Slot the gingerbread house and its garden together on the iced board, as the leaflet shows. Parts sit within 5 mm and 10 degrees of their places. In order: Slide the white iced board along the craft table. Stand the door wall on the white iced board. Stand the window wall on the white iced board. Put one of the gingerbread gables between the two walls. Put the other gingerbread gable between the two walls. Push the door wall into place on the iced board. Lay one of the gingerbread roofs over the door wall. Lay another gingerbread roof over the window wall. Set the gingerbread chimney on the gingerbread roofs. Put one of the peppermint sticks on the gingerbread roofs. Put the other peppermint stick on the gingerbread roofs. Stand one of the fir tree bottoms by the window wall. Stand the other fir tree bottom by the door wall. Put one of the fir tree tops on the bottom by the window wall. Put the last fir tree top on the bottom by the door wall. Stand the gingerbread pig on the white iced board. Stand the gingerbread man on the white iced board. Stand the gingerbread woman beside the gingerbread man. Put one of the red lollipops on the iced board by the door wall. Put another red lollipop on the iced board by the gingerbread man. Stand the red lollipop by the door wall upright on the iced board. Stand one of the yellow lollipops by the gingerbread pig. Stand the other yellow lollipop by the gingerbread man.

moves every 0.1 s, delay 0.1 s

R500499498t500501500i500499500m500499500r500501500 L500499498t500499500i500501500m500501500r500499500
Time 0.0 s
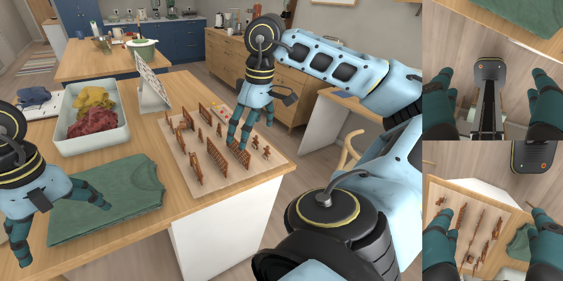C538 R527573356501600498433500426112t519434631i519566631m481566631r481434631e588541317 L433583297503600502565496576112t519566631i519434631m481434631r481566631e406530225 E451538

R489503492500491500500t500505500i500495500m500495500r500505500e495500506 L494501488500491500500t500495500i500505500m500505500r500495500
R471508483500477500500t500506500i500494500m500494500r500506500e488499514 L485503473500477500500t500494500i500506500m500506500r500494500
R454513474500464500500t500506501i500497501m500497501r500503501e478508527 L476505459500464500500t500494501i500504501m500504501r500496501
R443515468500457500500t500509502i500486503m500486503r500514503e463536543 L470504452500458500500t500491502i500514503m500514503r500486503
R442517467500456501500t500505500i500495500m500495500r500505500e450562551 L468503450500456500500t500495500i500505500m500505500r500495500
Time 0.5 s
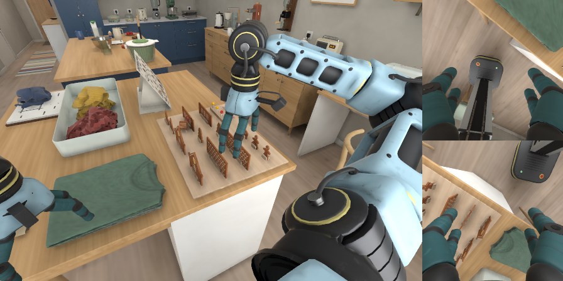C538 R516576352503600499455500411104t519441632i519561632m481561632r481439632e584541321 L428585289502600503542496591104t519560632i519439632m481439632r481561632e402529219 E451538

R444518469500456501500t500509499i500491499m500491499r500509499e443563546 L468502450500455500500t500491499i500509499m500509499r500491499
R446518470500456501500t500507499i500495498m500495498r500505498e441543535 L469502450499455500500t500492499i500506498m500506498r500494498
R445516468501455501500t500509499i500492498m500492498r500508498e441525527 L469503449499455500500t500490499i500508499m500508499r500492499
R444515467500455500500t500511499i500490499m500490499r500510499e442515522 L469503448499456499500t500489499i500510499m500510499r500490499
R443514467500456501500t500511500i500489500m500489500r500511500e443509517 L468503448499455499500t500489500i500511500m500511500r500489500
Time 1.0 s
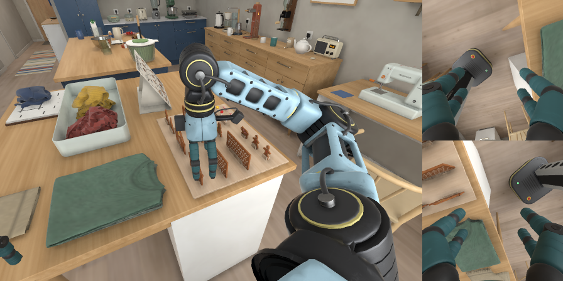C538 R491583339502600500519500402079t519453631i519548631m481548631r481452631e562561338 L415586269500600505478495597078t519546631i519452631m481452631r481548631e395528196 E451538

R443515468500456501500t500512500i500488500m500488500r500512500e443501512 L469504449499455500500t500488500i500512500m500512500r500488500
R444516468500456501500t500512500i500488500m500488500r500512500e447495509 L470504450499455500500t500488500i500512500m500512500r500488500
R457513474500465501500t500505500i500489500m500489500r500511500e459492505 L478504460499465500500t500495500i500511500m500511500r500489500
R475508484500479501500t500505500i500495500m500495500r500505500e475494502 L487503475499479500500t500496500i500505500m500505500r500495500
Rt500501500 Lt500499500
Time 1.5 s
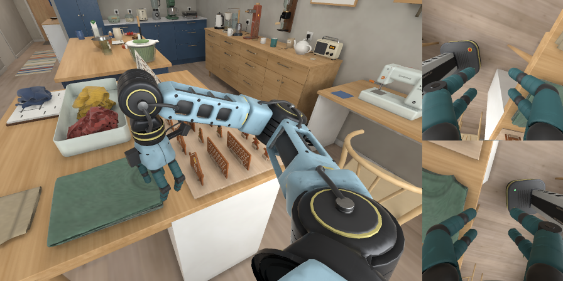C538 R468590326503600502571499430048t519469631i519532631m481532631r481468631e540562344 L403588250498600504427496568047t519531631i519468631m481468631r481532631e395531174 E451538

Rt500508498i500491498m500491498r500509498 Lt500493499i500509498m500509498r500491498
Rt500501500i500498500m500498500r500502500 Lt500499500i500502500m500502500r500498500
Rt500506499i500490498m500490498r500510498 Lt500494499i500510498m500510498r500490498
Rt500498501i500502501m500502501r500498501 Lt500502501i500498501m500498501r500502501
hold
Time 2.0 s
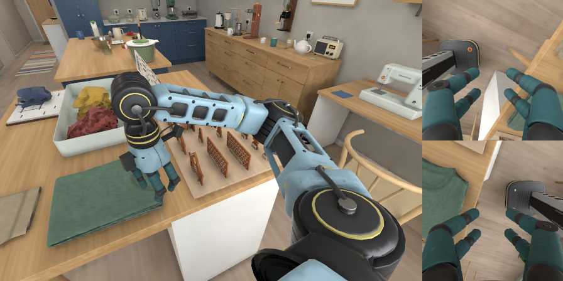C538 R466590325502600501574500433035t519474630i519525630m481525630r481474630e537561344 L402588249498600503424496565035t519526631i519475630m481475630r481525630e395532172 E451538

Ri500504501m500504501r500496501 L501499498i500496501m500496501r500504501
R501499499 L501499498
Rt500499500 L501499498
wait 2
R501500499 E503501
E520507
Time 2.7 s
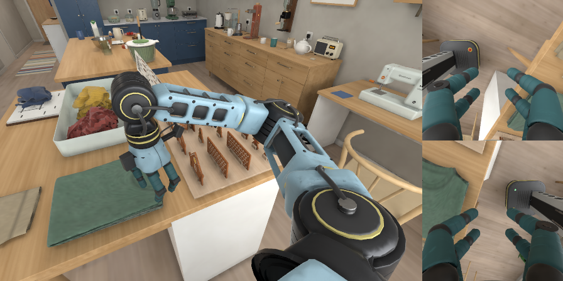C538 R466590325501600501574500433041t519471631i519529631m481529631r481471631e537561344 L402588248498600503424496565041t519529632i519471631m481471631r481529631e395532171 E451538

E550517
E585530
E614540
E629545
E628544
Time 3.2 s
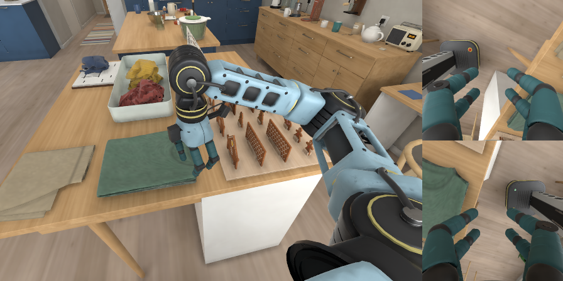C544 R496588332502600501551500414041t519471631i519529631m481529631r481471631e569559330 L412586277499600504446496584041t519529632i519471631m481471631r481529631e383530205 E468544

E609538
E577527
hold
hold
hold
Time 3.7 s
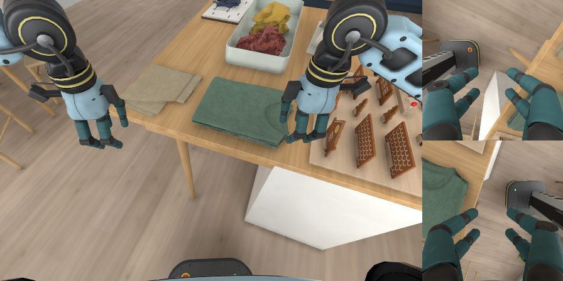C555 R548585322502600500501500400041t519471631i519529631m481529631r481471631e610556283 L448582317501600504497496600041t519529632i519471631m481471631r481529631e386527271 E499555

hold
hold
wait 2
B501501499
B502504497
B505508494
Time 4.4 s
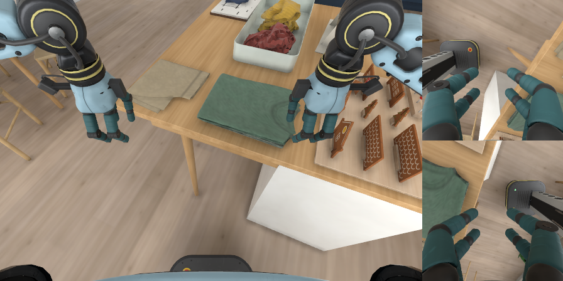C555 R550585321502600500499500400041t519471631i519529631m481529631r481471631e611556281 L450582319501600504499496600041t519529632i519471631m481471631r481529631e387527273 E500555

B508513491
B510517488
B513522485
B516526482
B518530479
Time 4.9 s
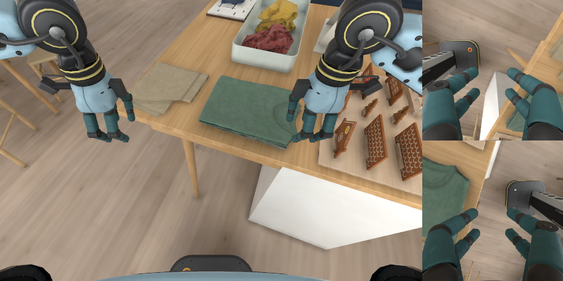C555 R550585322502600500499500400041t519471631i519529631m481529631r481471631e611556281 L450582319501600504499496600041t519529632i519471631m481471631r481529631e387527274 E500555

B520533476
B523537473
B525541470
B527544468
B530547466
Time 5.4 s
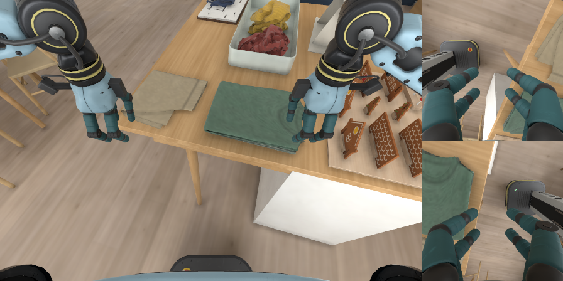C555 R550585322502600500499500400041t519471631i519529631m481529631r481471631e611556281 L450582319501600504499496600041t519529632i519471631m481471631r481529631e387527274 E500555

B532550464
B533553462
B535555460
B536558459
B537559457
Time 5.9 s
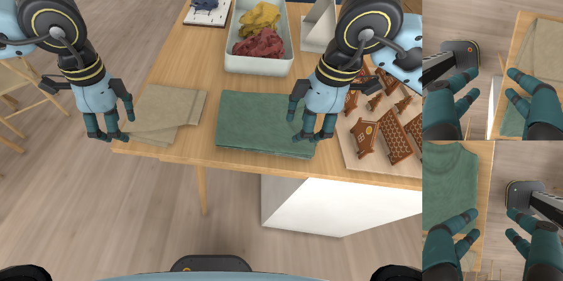C555 R550585322502600500499500400041t519471631i519529631m481529631r481471631e611556281 L450582319501600504499496600041t519529632i519471631m481471631r481529631e387527274 E500555

B538561456
B540562455
B541563455
B541563454
B541564453
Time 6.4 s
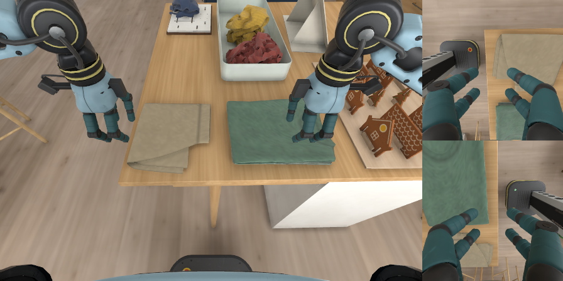C555 R550584322502600500499500400041t519471631i519529631m481529631r481471631e611556281 L450582319501600504499496600041t519529632i519471631m481471631r481529631e387527274 E500555

B541564453
B541564454
B541564454
B540563454
B539562455
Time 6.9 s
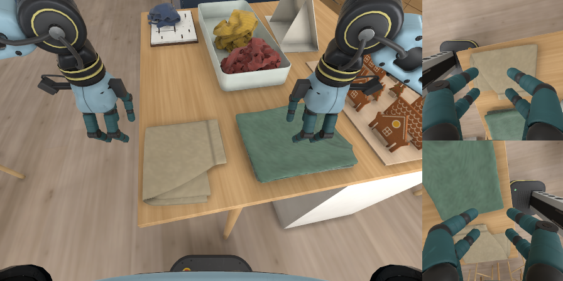C555 R550584322502600500499500400041t519471631i519529631m481529631r481471631e611556281 L450582319501600504499496600041t519529632i519471631m481471631r481529631e387527274 E500555

B538560456
B538559458
B536557459
B535555460
B533552462
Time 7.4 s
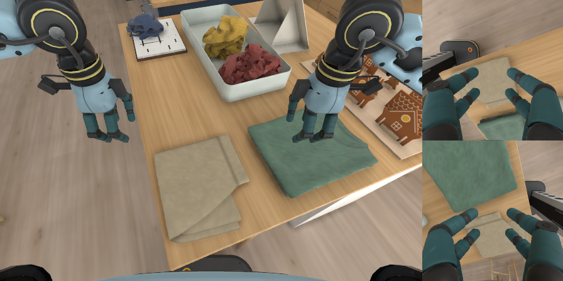C555 R550584321502600500499500400041t519471631i519529631m481529631r481471631e611556281 L450582319501600504499496600041t519529632i519471631m481471631r481529631e388527273 E500555

B531550464
B529547466
B527544469
B525540472
B523536474
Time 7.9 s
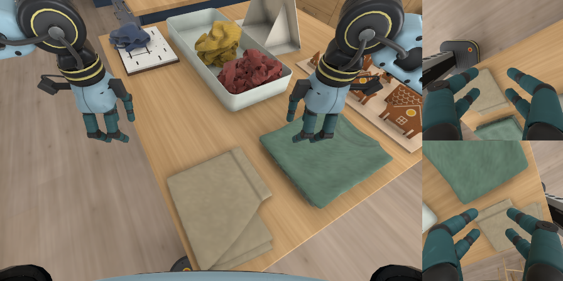C555 R550584321502600500499500400041t519471631i519529631m481529631r481471631e612556281 L450582319501600504499496600041t519529632i519471631m481471631r481529631e388526273 E500555

B520533476
B518529479
B515525482
B512521485
B510517488
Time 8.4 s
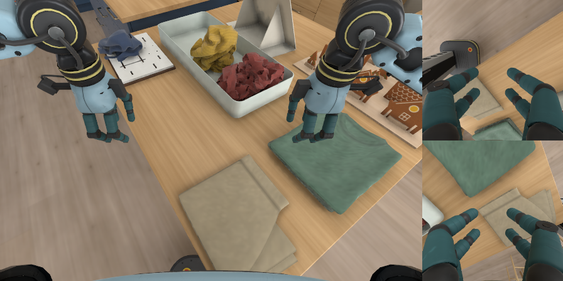C555 R550584321502600500499500400041t519471631i519529631m481529631r481471631e612556280 L450582318501600504499496600041t519529632i519471631m481471631r481529631e388526273 E500555

B508512491
B505508494
hold
B501503499
B503505499
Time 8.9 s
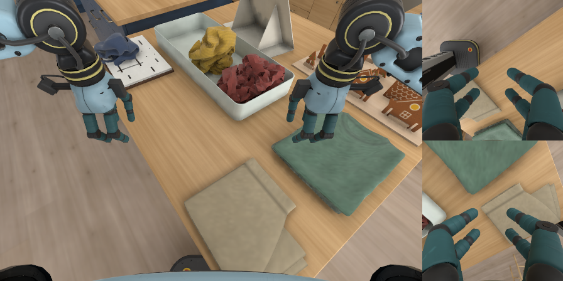C555 R550585321502600500499500400041t519471631i519529631m481529631r481471631e612555280 L450582318501600504499496600041t519529632i519471631m481471631r481529631e388526273 E500555

B506510497
B509515495
B512521493
B515525492
B518529491
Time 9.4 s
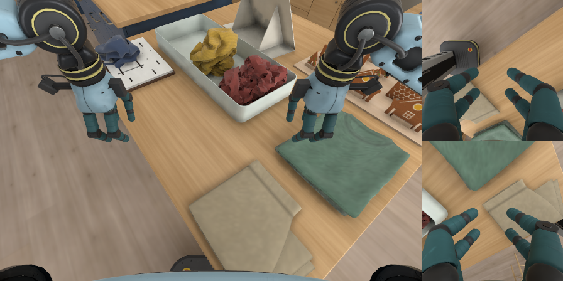C555 R550585322502600500499500400041t519471631i519529631m481529631r481471631e610556281 L449582319501600504499496600041t519529632i519471631m481471631r481529631e387527274 E500555

B520532490
B523536488
B525540487
B527544486
B529548485
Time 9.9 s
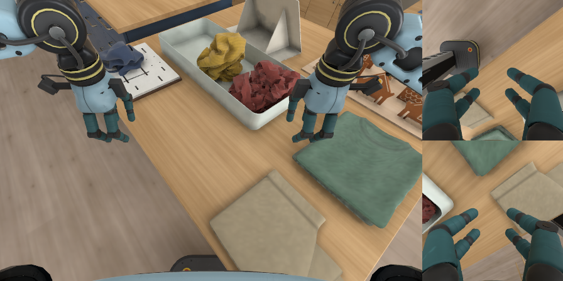C555 R550585322502600500499500400041t519471631i519529631m481529631r481471631e610556281 L450582319501600504499496600041t519529632i519471631m481471631r481529631e387527274 E500555

B531551484
B533553483
B535555483
B536558482
B537560481
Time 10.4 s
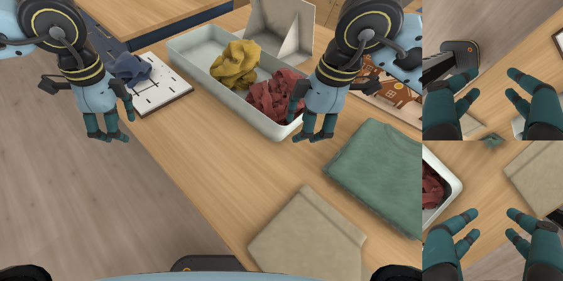C555 R550584322502600500499500400041t519471631i519529631m481529631r481471631e611556281 L450582319501600504499496600041t519529632i519471631m481471631r481529631e387527274 E500555

B538561480
B539562480
B540564480
B540565479
B540564479
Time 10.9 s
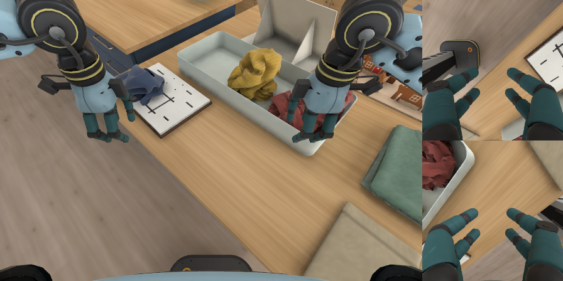C555 R550585322502600500499500400041t519471631i519529631m481529631r481471631e611556281 L450582319501600504499496600041t519529632i519471631m481471631r481529631e387527274 E500555

B540564480
B540564480
B540563480
B539562480
B538561480
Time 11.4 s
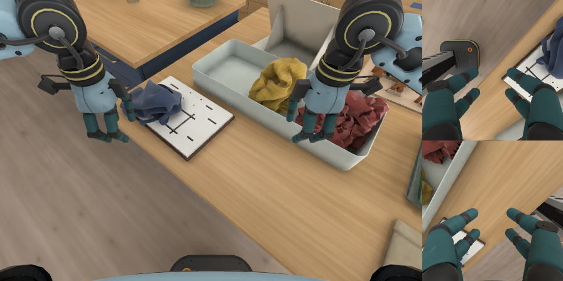C555 R550584321502600500499500400041t519471631i519529631m481529631r481471631e611556281 L450582319501600504499496600041t519529632i519471631m481471631r481529631e387527273 E500555

B537559481
B535556482
B533554483
B532552483
B531549484
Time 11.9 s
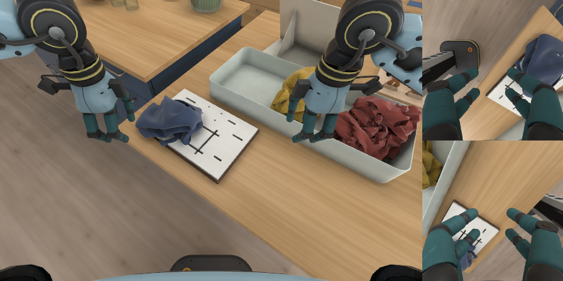C555 R550584321502600500499500400041t519471631i519529631m481529631r481471631e612556280 L450582319501600504499496600041t519529632i519471631m481471631r481529631e388526273 E500555

B529546485
B526543487
B523539488
B521535489
B519531490
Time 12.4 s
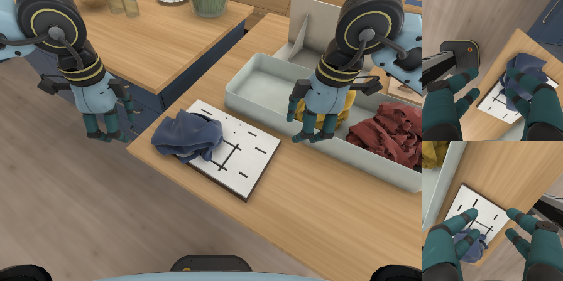C555 R550585321502600500499500400041t519471631i519529631m481529631r481471631e612555280 L450582318501600504499496600041t519529632i519471631m481471631r481529631e388526273 E500555

B517526492
B514522493
B511518494
B508513495
B505508497
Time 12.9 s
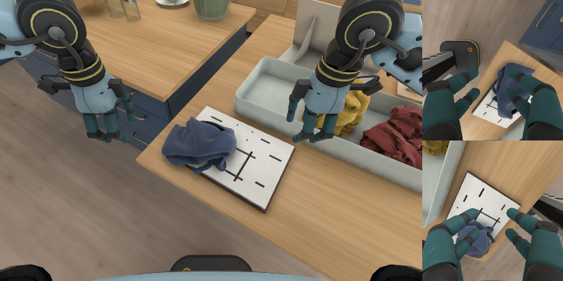C555 R550585321502600500499500400041t519471631i519529631m481529631r481471631e612555280 L450582318501600504499496600041t519529632i519471631m481471631r481529631e388526273 E500555

B502504499
L502499498
hold
hold
hold
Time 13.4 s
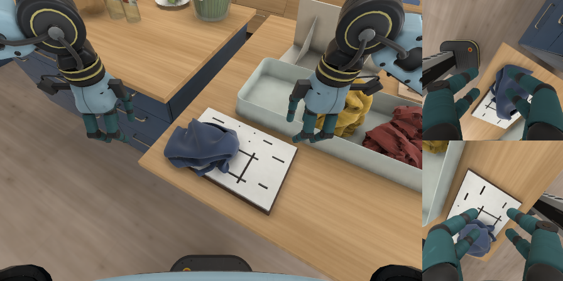C555 R550584321502600500499500400041t519471631i519529631m481529631r481471631e611556281 L450582318501600504499496600041t519529632i519471631m481471631r481529631e387527273 E500555

hold
R480506507500504500500t500492500i500509500m500509500r500491500e488494514
R461511514500508500500t500494500i500506500m500506500r500494500e475487527
R445516520500511500500t500484500i500516500m500516500r500484500e464481536
R439516522501512500500t500496500i500505500m500505500r500495500e457484537
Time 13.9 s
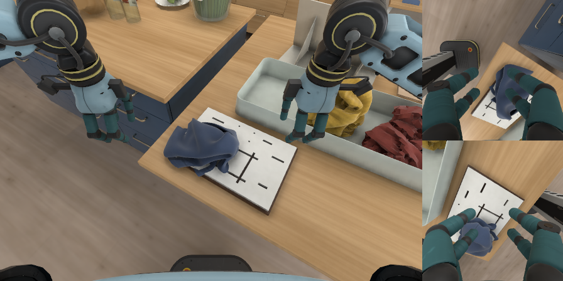C555 R545586324502600499495499400051t519466631i519533631m481533631r481467631e608554285 L450582319501600504499496600041t519529632i519471631m481471631r481529631e387527273 E500555

R437516522501512500500t500486500i500514500m500514500r500486500
R437516521501512501500t500495500i500506500m500506500r500494500
R438517520501512501500t500484500i500517500m500517500r500483500
R440518519501512501500t500493500i500507500m500507500r500493500
R448522517502510501500t500485499i500516499m500516499r500484499
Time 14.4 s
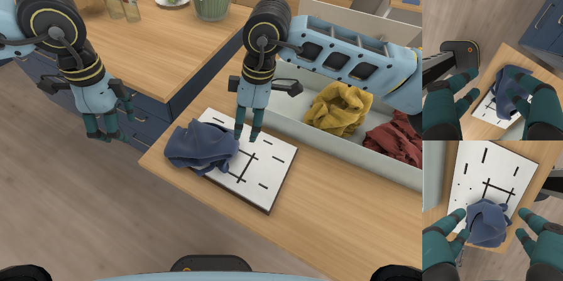C555 R520593333502600498478499403080t519451632i519547632m481547632r481453632e588551299 L450582318501600504499496600041t519529632i519471631m481471631r481529631e387526273 E500555

R456527515502508501500t500488499i500514499m500514499r500486499
R467533511
R477535508t500495500
R487526503
R494514501
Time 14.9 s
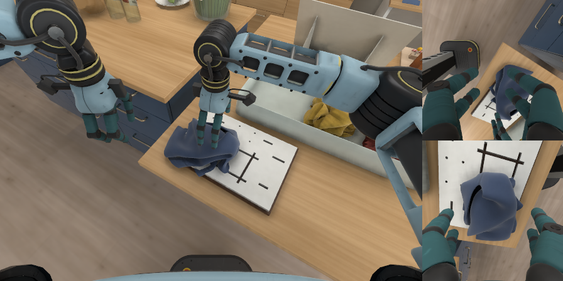C555 R502605339502600498468499405112t519434631i519566631m481566631r481434631e571555304 L450582318501600504499496600041t519529632i519471631m481471631r481529631e388526273 E500555

hold
hold
hold
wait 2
R502499499
hold
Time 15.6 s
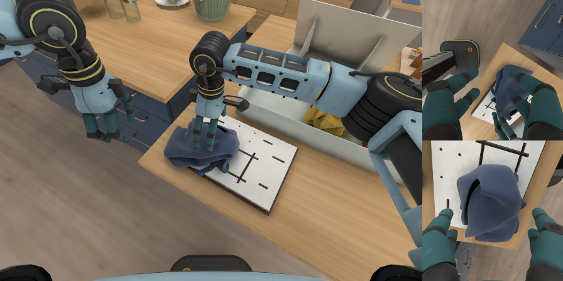C555 R500609340502600499468500405112t519434631i519566631m481566631r481434631e569556304 L450582318501600504499496600041t519529632i519471631m481471631r481529631e388526273 E500555

R502499499
R502500499
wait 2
R501514500
R502528500
R502538500
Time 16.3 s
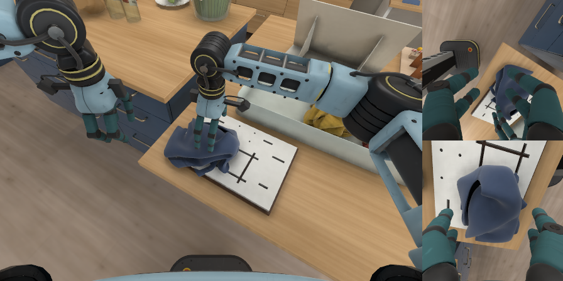C555 R501610340502600499468500405112t519434631i519566631m481566631r481434631e570557304 L450582318501600504499496600041t519529632i519471631m481471631r481529631e387526273 E500555

R502539500
R501537500
R501534500
R501531499
R501526499
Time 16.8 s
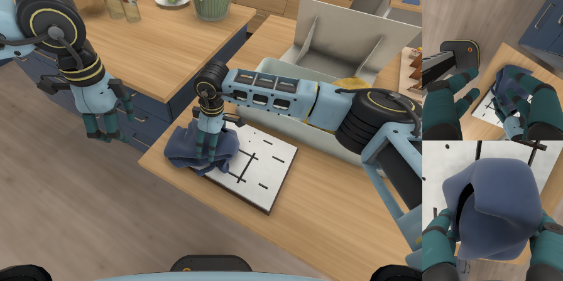C555 R501626341502600499468500405112t519434631i519566631m481566631r481434631e569564303 L450582318501600504499496600041t519529632i519471631m481471631r481529631e387526273 E500555

R501517498
R501508498
hold
R501500499t500505500i500494500m500494500r500506500
hold
